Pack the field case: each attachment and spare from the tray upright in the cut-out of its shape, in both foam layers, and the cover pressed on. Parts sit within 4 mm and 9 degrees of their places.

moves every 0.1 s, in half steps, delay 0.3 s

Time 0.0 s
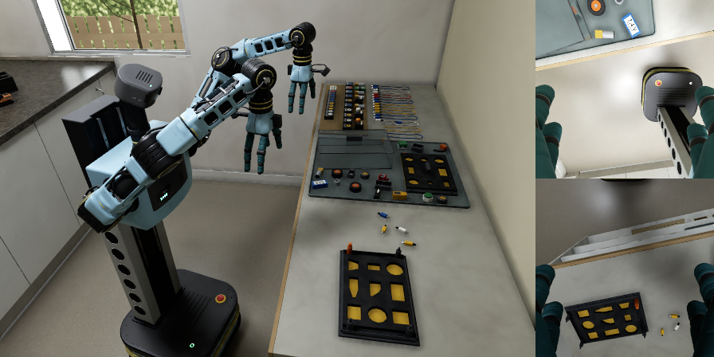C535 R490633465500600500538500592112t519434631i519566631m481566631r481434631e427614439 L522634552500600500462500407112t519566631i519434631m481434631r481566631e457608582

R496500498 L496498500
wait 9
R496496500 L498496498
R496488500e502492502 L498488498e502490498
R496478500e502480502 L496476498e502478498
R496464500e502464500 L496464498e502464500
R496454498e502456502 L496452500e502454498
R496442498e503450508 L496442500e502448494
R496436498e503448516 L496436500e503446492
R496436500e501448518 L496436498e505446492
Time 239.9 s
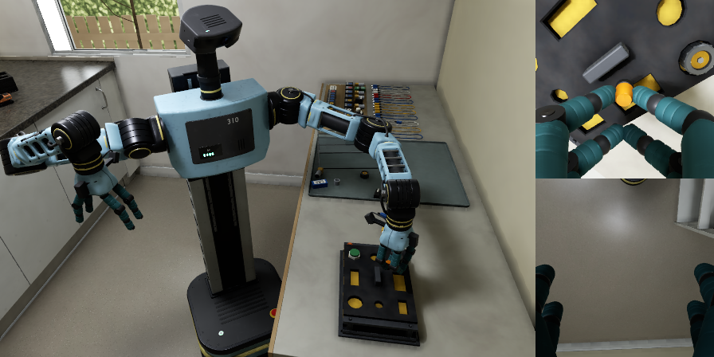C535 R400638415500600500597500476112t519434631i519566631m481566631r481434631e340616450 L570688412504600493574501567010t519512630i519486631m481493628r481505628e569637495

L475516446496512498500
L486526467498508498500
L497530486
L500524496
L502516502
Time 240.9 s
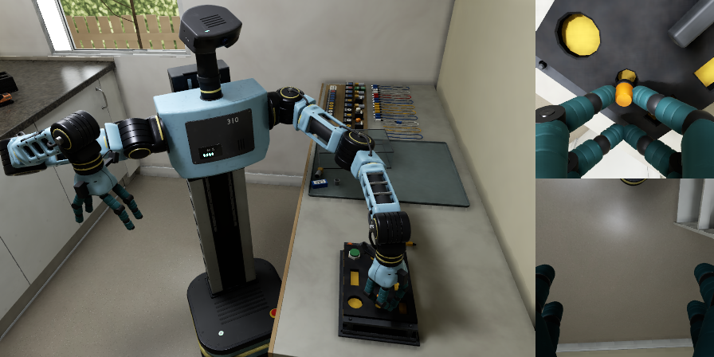C535 R400638415500600500597500476112t519434631i519566631m481566631r481434631e340616450 L561694393505599491583501555010t519512630i519486631m481493628r481505628e552638474

hold
L502500506
hold
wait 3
L502502504
L502506504
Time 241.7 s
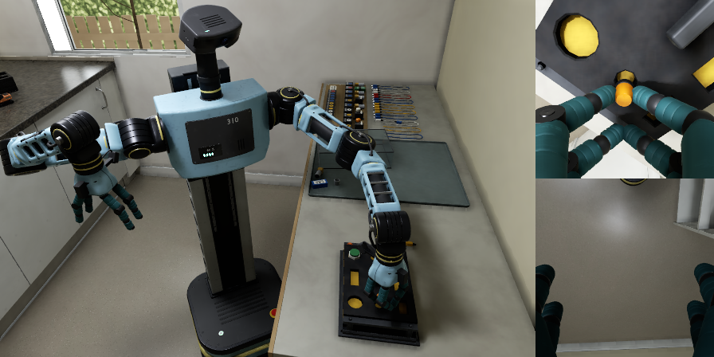C535 R400638415500600500597500476112t519434631i519566631m481566631r481434631e340616450 L561694393505599491583501555010t519512630i519486631m481493628r481505628e553638475

L502510504498500502500
L502512504
L502512504
L502512504
L500512504
L498510504
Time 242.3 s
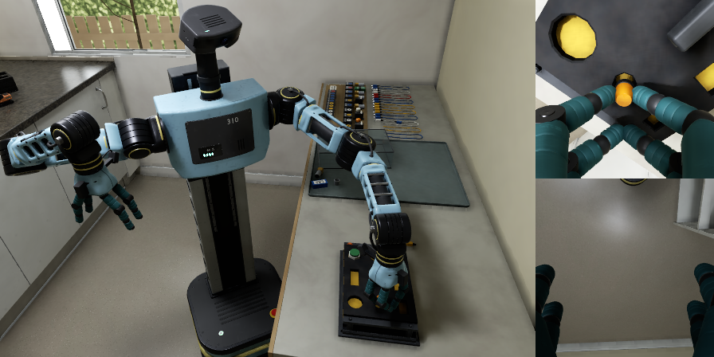C535 R400638415500600500597500476112t519434631i519566631m481566631r481434631e340616450 L561696394504599490583502555010t519512630i519486631m481493628r481505628e553639476

L498508504
L500506504
hold
hold
Li500518492
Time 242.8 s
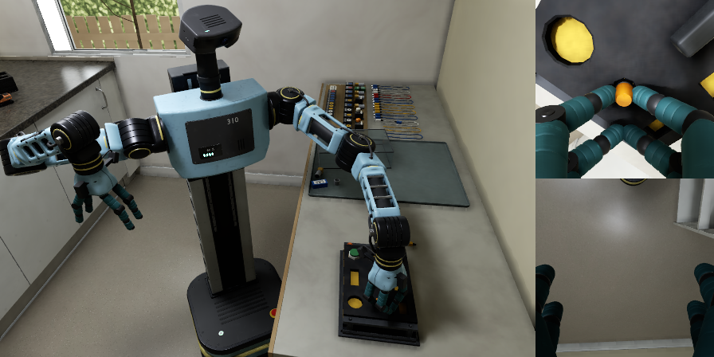C535 R400638415500600500597500476112t519434631i519566631m481566631r481434631e340616450 L561699394504599490583502555010t519512630i519486631m481493628r481505628e553640476

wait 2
Lt500495498i500509496m500504498r500496498
Lt500499500i500499500m500499500r500499500
Lt500502500i500498500m500498500r500502500
Lt500504500i500496500m500496500r500504500
Lt500508500i500494500m500492501r500510501
Lt500509500i500493500m500491502r500511502
Lt500509501i500493500m500491502r500511502
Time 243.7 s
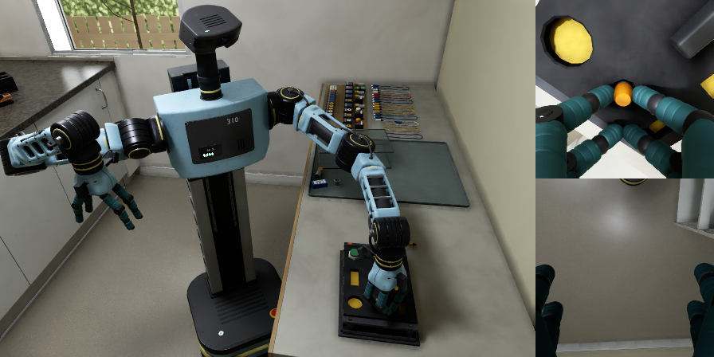C535 R400638415500600500597500476112t519434631i519566631m481566631r481434631e340616450 L561699394504599490583502555014t519514630i519484631m481491629r481506628e553640476

Lt500507501
Li500499500m500496501r500505501
Li500502500
hold
Lt500501500m500499500
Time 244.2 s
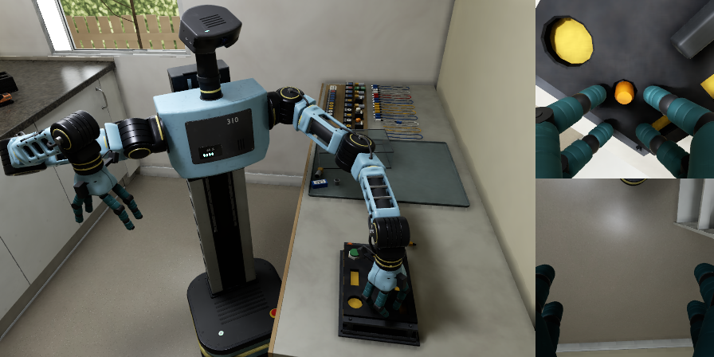C535 R400638415500600500597500476112t519434631i519566631m481566631r481434631e340616450 L561699394504599490583502555031t519524631i519476631m481481630r481519630e553640476

Lt500500501
Lm500499500
R502494502 L502498504
R502484502e502484498 L500486502t500499500e498482498
R502466502e502468498 L500470502t500499500e498464498
R500450504e502452498 L500448502t500498500e498448498
R500436504e502442498 L500436504t500498500e498442498
R500434504e502438498 L500432504e498440498
R500436502e502438498 L500436504e496442496
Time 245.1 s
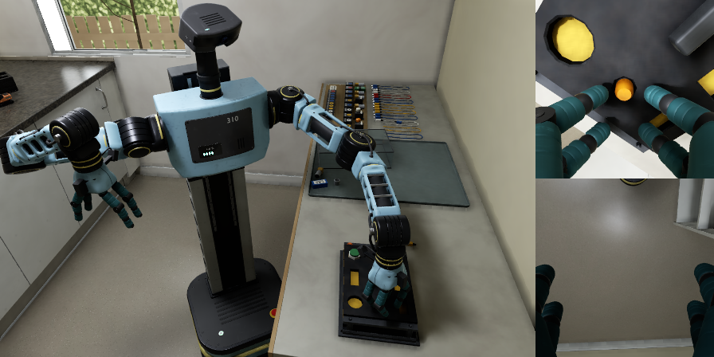C535 R400637415500600500597500476112t519434631i519566631m481566631r481434631e341614450 L561698394504599490583502555029t519524631i519479631m481479631r481520631e553637476

R500442502e502440498 L500440502e496444496
R500446502e502444498 L500446502e496446496
R502448504e502448498 L500448502e496448496
R502454504e500452498 L500454504e496452498
R502464504e498456500 L502464504e494458496
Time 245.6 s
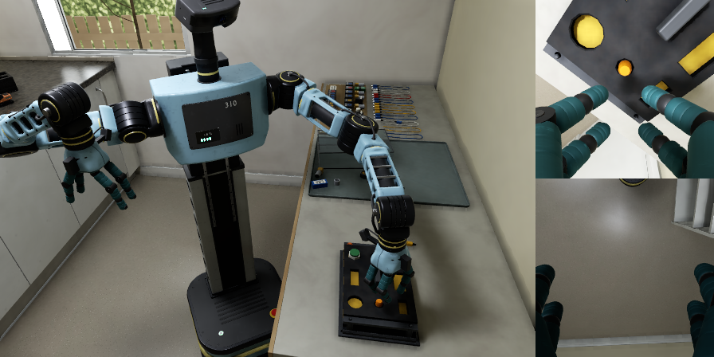C535 R400622415500600500597500476112t519434631i519566631m481566631r481434631e341601450 L561683394504599490583502555027t519522631i519479631m481479631r481520631e553625476

hold
hold
R500498502
hold
hold
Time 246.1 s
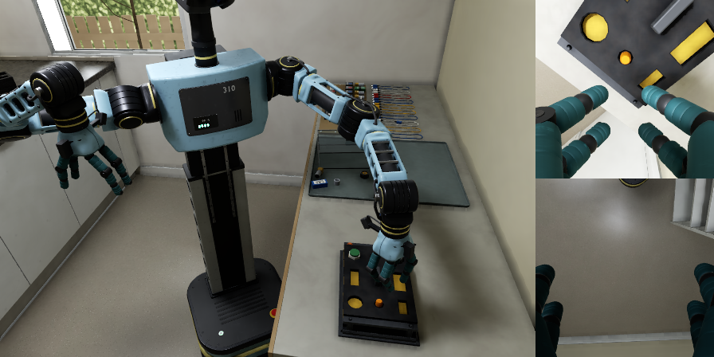C535 R400614415500600500597500476112t519434631i519566631m481566631r481434631e341591450 L561675394504599490583502555027t519522631i519479631m481479631r481520631e553615476

hold
B501499501
B506495507
B515487518
B525477531
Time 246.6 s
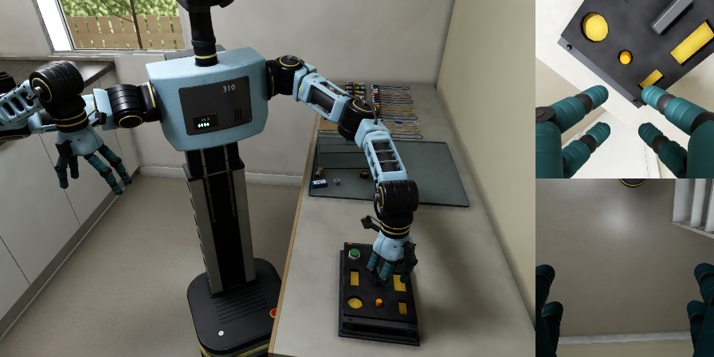C535 R400614415500600500597500476112t519434631i519566631m481566631r481434631e341591450 L561674394504599490583502555027t519522631i519479631m481479631r481520631e553615476

L496502494 B534469543
B542464551
B547460557
B549459559
B549459560
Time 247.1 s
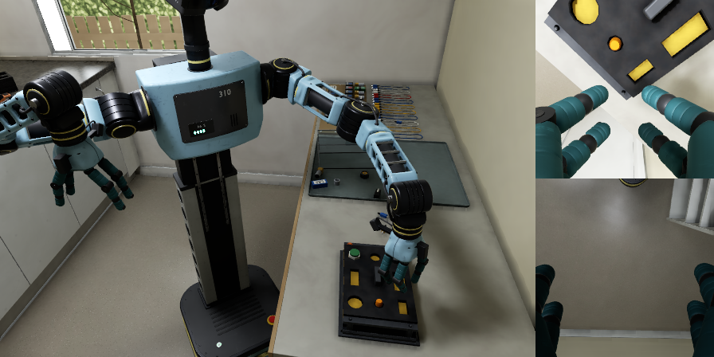C535 R406613396500600500599500486112t519434631i519566631m481566631r481434631e343591429 L569674392505599490577502564027t519522631i519479631m481479631r481520631e552615472

B547461556
B541465550
B534471541
B525478531
B515487519
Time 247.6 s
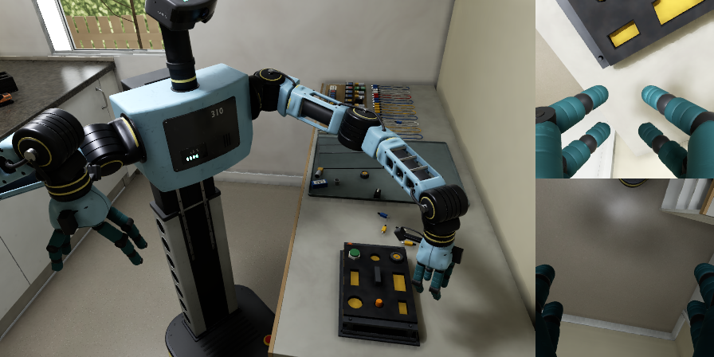C535 R424614358500600500600500507112t519434631i519566631m481566631r481434631e355591378 L584674387507599492562502578027t519522631i519479631m481479631r481520631e551615464

hold
hold
hold
hold
hold
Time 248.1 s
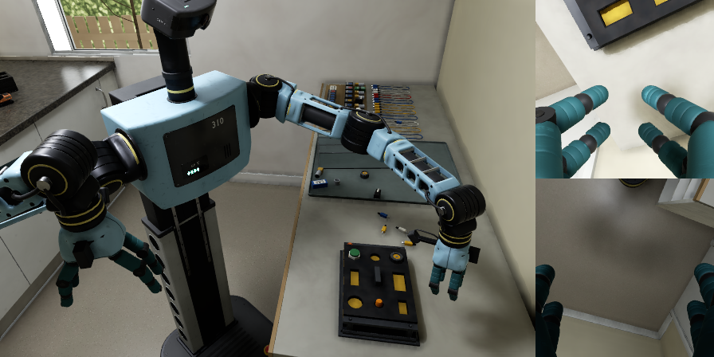C535 R433614345500600500599500515112t519434631i519566631m481566631r481434631e365591355 L591674387508599493556502583027t519522631i519479631m481479631r481520631e552615461

hold
hold
hold
hold
hold
